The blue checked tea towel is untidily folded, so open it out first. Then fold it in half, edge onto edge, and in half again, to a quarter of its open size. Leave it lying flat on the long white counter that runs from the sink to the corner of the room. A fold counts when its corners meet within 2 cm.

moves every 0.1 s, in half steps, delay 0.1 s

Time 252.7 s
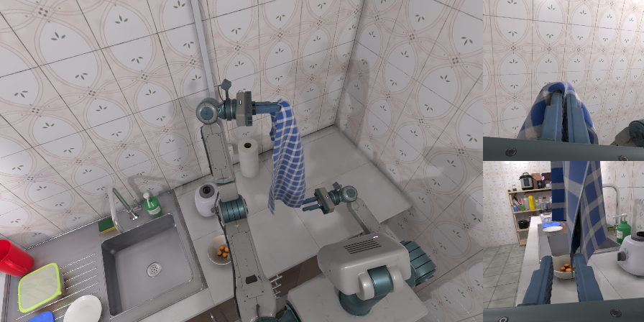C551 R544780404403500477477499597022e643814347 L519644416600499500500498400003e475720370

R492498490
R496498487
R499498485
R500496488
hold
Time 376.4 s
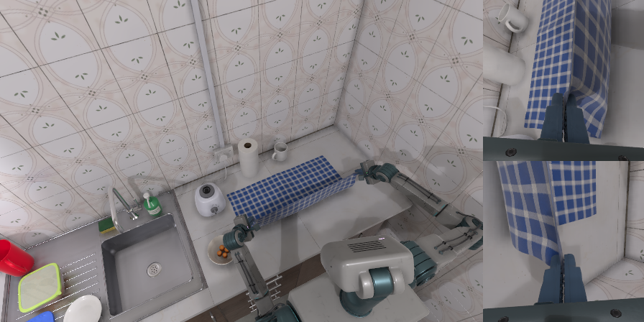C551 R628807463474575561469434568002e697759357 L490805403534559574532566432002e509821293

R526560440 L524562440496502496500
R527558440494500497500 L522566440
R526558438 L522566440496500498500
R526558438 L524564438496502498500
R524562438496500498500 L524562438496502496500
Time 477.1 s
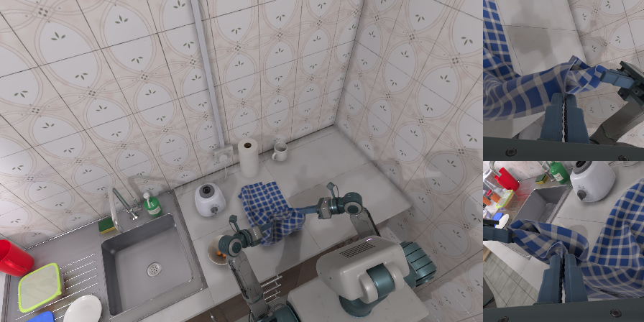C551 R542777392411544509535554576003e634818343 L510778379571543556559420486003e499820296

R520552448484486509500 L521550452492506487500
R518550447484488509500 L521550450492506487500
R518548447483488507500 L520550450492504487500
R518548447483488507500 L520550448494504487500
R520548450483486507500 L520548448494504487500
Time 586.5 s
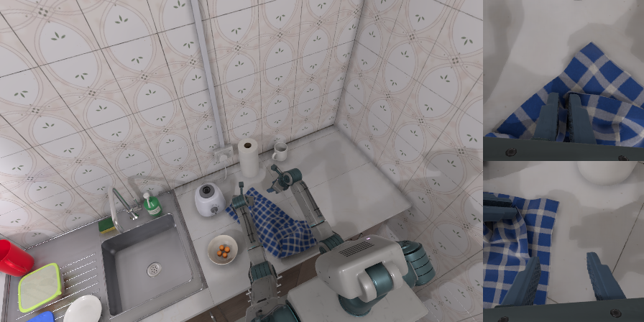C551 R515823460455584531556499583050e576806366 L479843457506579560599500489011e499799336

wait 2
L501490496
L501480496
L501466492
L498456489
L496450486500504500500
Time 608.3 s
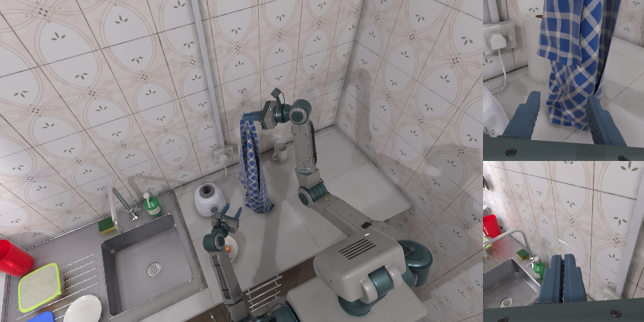C551 R487684450410531530531499595002e554749401 L470783410532529590594499466050e479819292

R483498495 L503504508521488496500
R480498496 L502506510524486495500
R478498495 L501506509526484496503
R478496495 L501506507526484496500
R478496495 L501504507526484496500
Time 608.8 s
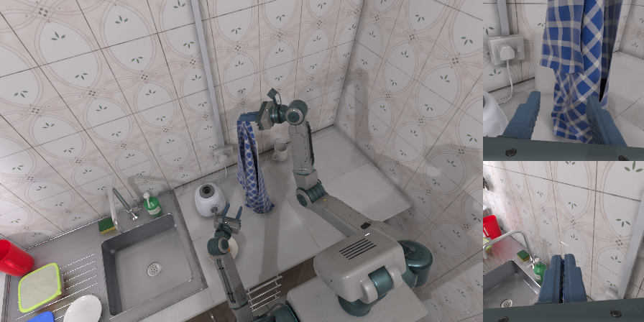C551 R483684449410531530531499595002e551748399 L470784412525516595597501474050e487822287

R478496495 L501504507526484496500
R476496494 L501504507526484496495
R476496494 L499504506526484496500
R476496494 L499504506528484497500
R476496494 L499506506528484497505
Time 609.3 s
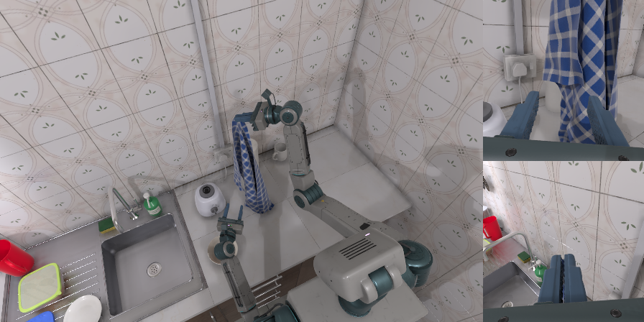C551 R479683448410531530531499595002e548747397 L470785414516499599599502484048e496823283

R476498494 L499504506528484497500
R476498494 L502504505526484496500
R476498494 L500502504526484496500
R478498495 L500502504526484496500
R478498495 L500504504526484496503
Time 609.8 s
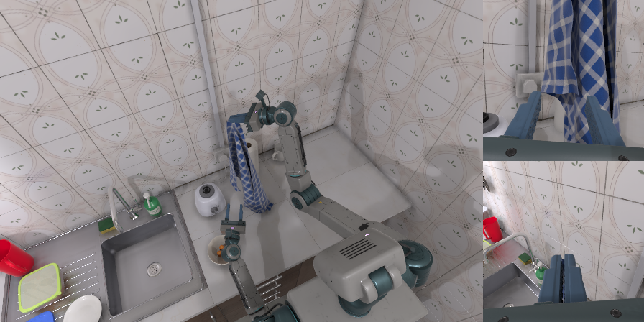C551 R473684448410531530531499595002e545746395 L470787415504479598600502496048e504823282

R478498495 L500506504526484496500
R478496495 L500506504524484495500
R482496497 L501504503521486496500
R486496496 L499502502517488496495
R493496497 L500500500512492498500
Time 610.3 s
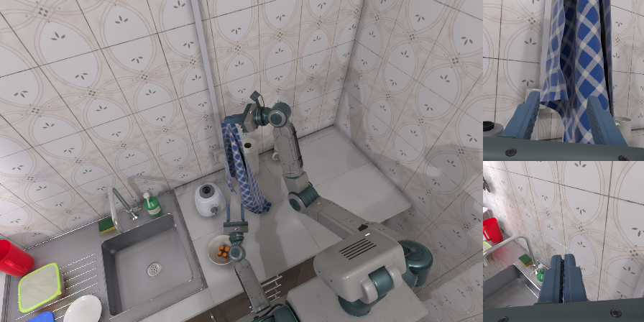C551 R469684447410531530531499595002e543745393 L469788416495465594600499505051e511822284

hold
L501498498503498499505
hold
L503496499500500500500
L503496499
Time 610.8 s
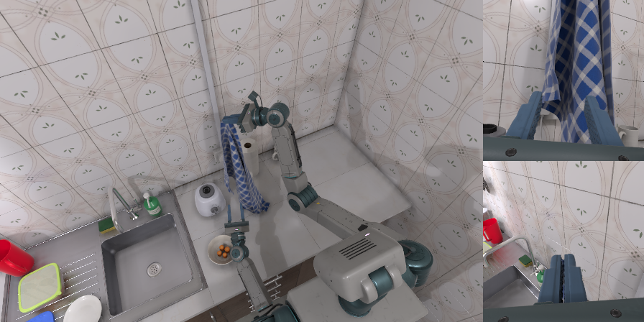C551 R468684447410531530531499595002e542745393 L469788417492462592600498508046e512822284

hold
hold
hold
hold
hold
hold
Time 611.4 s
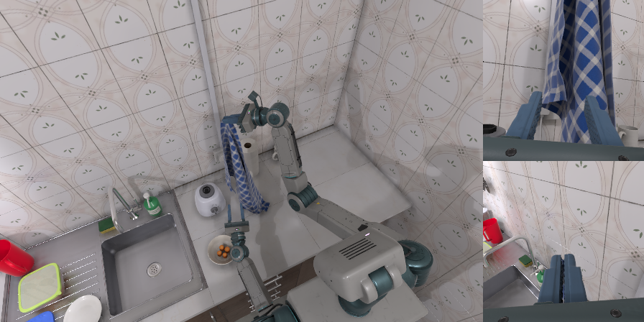C551 R468684447410531530531499595002e542745393 L469788417492462592600498508046e512822284

hold
hold
hold
hold
hold
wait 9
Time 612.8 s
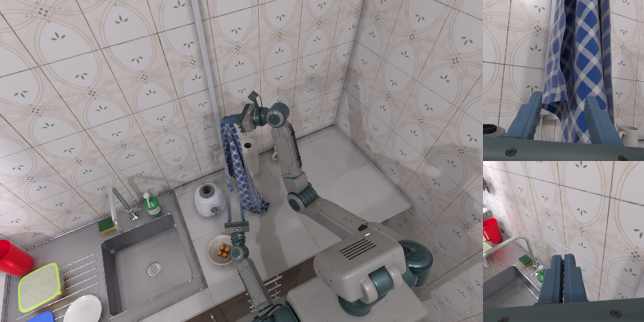C551 R468684447410531530531499595002e542745393 L469788417492462592600498508046e512822284

hold
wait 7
L501498507502500501500
L502498516502500501503
L502498531
L502496542504500500496
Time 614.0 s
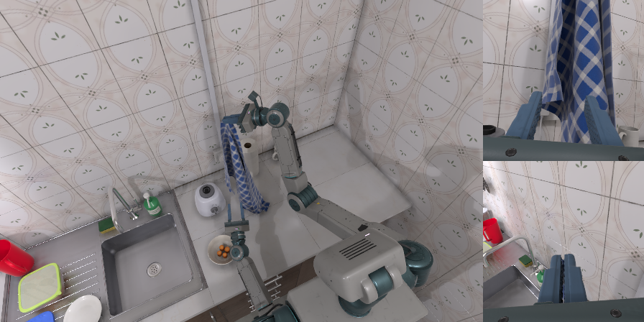C551 R468684447410531530531499595002e542745393 L469788420492461592600498508046e511822286

L500494550
L500492552504500500491
L498494551
L497492549502500501500
L497488549502500501500
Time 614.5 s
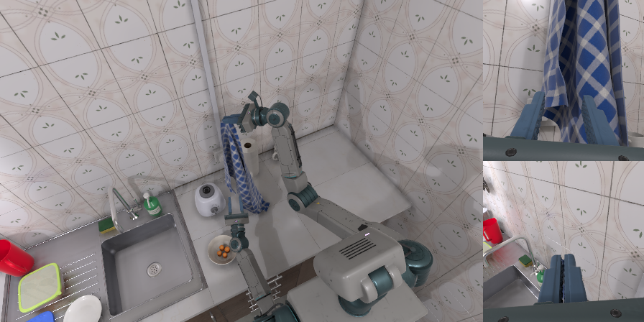C551 R468684447410531530531499595002e542745393 L468788430492459591600498508040e509820295

L495484548
L494484541
L493486532
L496490520
L498492510
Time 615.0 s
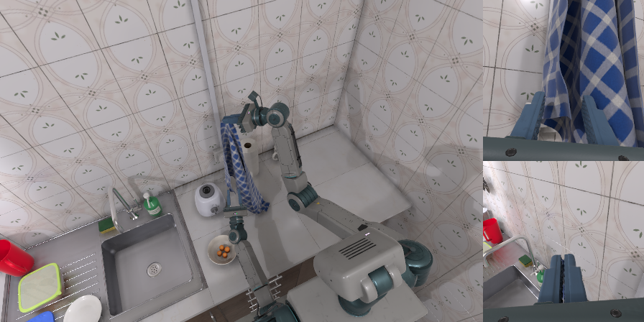C551 R468684448410531530531499595002e542745393 L467786437492459591600498508040e506818303

R502496496
hold
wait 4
L500496496500500500480
L498496495500500500460
hold
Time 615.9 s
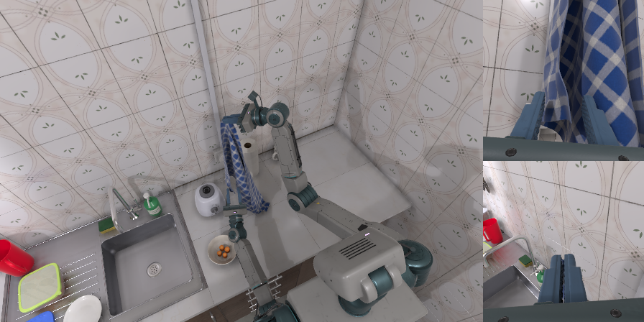C551 R468684448410531530531499595002e542745393 L467785437492459591600498508040e506818303

L497496497
hold
hold
hold
hold
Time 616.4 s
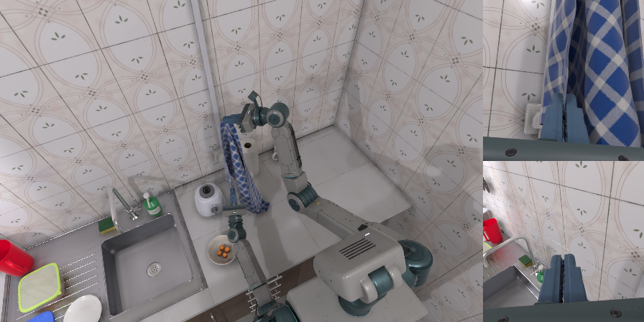C551 R468684447410531530531499595002e542745393 L466785437492459591600498508002e505818303

hold
hold
hold
hold
hold
